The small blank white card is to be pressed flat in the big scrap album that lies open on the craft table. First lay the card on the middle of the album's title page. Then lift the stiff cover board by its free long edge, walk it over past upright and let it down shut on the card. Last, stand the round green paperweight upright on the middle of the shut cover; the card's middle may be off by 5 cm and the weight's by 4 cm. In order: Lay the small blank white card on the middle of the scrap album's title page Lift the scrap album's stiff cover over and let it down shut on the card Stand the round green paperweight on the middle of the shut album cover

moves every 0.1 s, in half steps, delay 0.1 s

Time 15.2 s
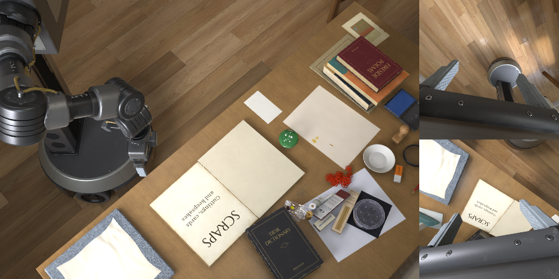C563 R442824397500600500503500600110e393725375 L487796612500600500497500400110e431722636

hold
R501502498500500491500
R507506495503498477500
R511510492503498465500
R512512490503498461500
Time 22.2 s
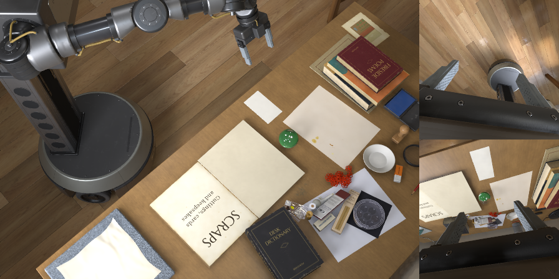C563 R530836491529590469573500568090e448774483 L487819612500600500497500400110e432743636

R500542500e500542500 L498542499e500542500
R500540500e500540500 L500540500e500540500
R500538500e500538500 L500538500e500538500
R498538499e500538500 L500538500e500538500
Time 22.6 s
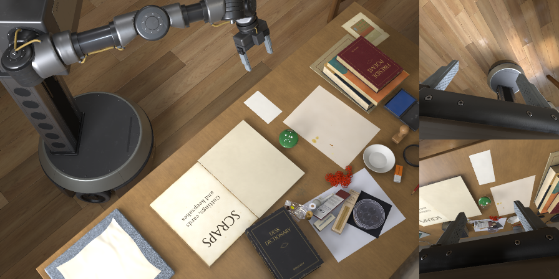C563 R530845491529591469573500568090e448783483 L487828612500600500497500400110e432752636

R498538499e500540500 L500538500e500540500
R500538500e500540500 L500538500e500540500
R500538500e500540500 L501538498e500540500
R500538500e500538500 L498538499e500540500
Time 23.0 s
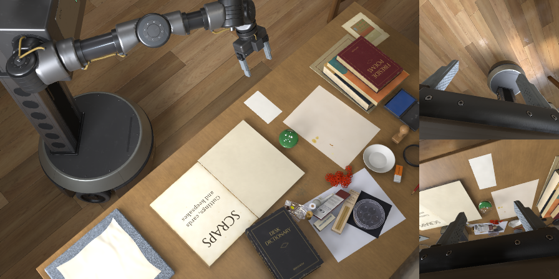C563 R530853491529590469573500568090e448791483 L487836612500600500497500400110e432760636

R500538500e500538500 L498538499e500540500
R500538500e500538500 L500538500e500538500
R498538499e500538500 L500538500e500538500
R498538499e500538500 L500538500e500538500
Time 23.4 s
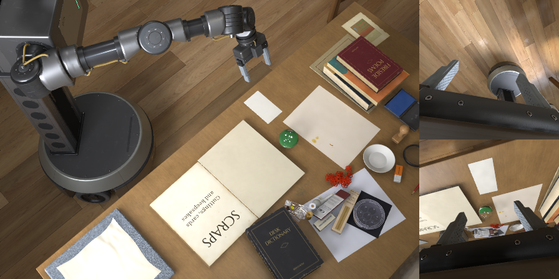C563 R530861491529591469573500568090e448799483 L487844612500600500497500400110e432768636

R500538500e500538500 L500538500e498538499
R500538500e500540500 L500538500e498540499
R500542500e500542500 L498540499e500542500
R500542500e500542500 L498542499e500542500
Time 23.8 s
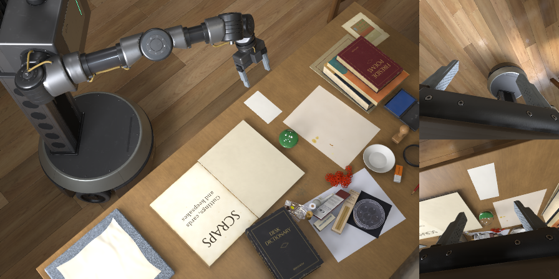C563 R530870491529591469573500568090e448808483 L487853612500600500497500400110e432777636

R500544500e500544500 L500544500e500544500
R500542500e500542500 L500542500e500544500
R500540500e500540500 L500540500e500540500
R498538499e500538500 L500538500e500538500
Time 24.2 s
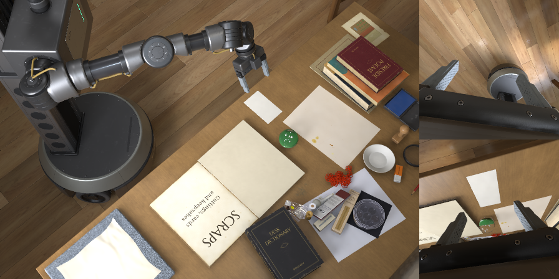C563 R530879491529591469573500568090e448817483 L487862612500600500497500400110e432786636

R498534499e500536500 L500532500e499536497
R500526500e500532500 L498526499e497532496
R500516500e500520500 L498516499e499520497
L498508499
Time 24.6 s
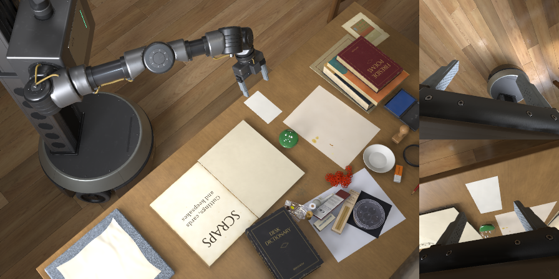C563 R530885491529590469573500568090e448824483 L487868612500600500497500400110e431793636

hold
hold
hold
R505512496
R508524489 L500500500
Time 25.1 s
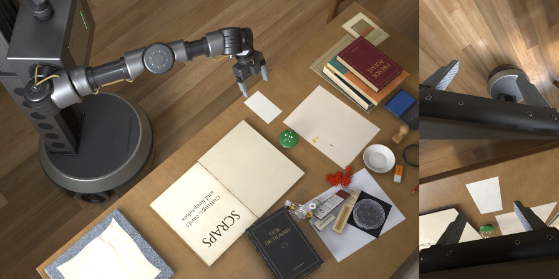C563 R530886491529590469573500568090e448825483 L487869612500600500497500400110e431794636

R516542479
R520554474
R520558474
R517552480
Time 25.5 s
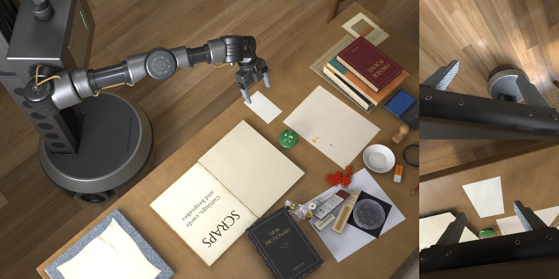C563 R532892488529591469573500568090e450831480 L487869612500600500497500400110e431794636

R511538488
R505524496500498500500
R503514499
R500510500
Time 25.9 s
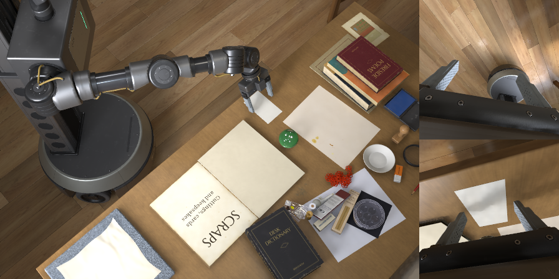C563 R535902484529591469573500568090e450837478 L487869612500600500497500400110e431794636

R500506500
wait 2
R500502500
R500500500500500500497
hold
